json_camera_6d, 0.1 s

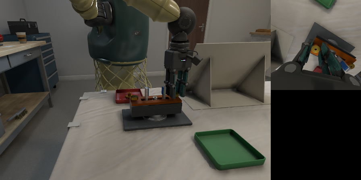R 145 3 592, 1 93 38, -94 14 -32, 28. Base. Camera 334, -1 -93 -37
{"arm": {"position": [0.145, 0.003, 0.592], "rotation": [0.350, 0.349, -0.869, -0.937, 0.139, -0.321], "gripper": 0.028}, "base": [0.000, 0.000, 0.000]}

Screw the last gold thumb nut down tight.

{"arm": {"position": [0.145, 0.004, 0.592], "rotation": [0.719, 0.255, -0.647, -0.695, 0.274, -0.664], "gripper": 0.028}, "base": [0.000, 0.000, 0.000]}
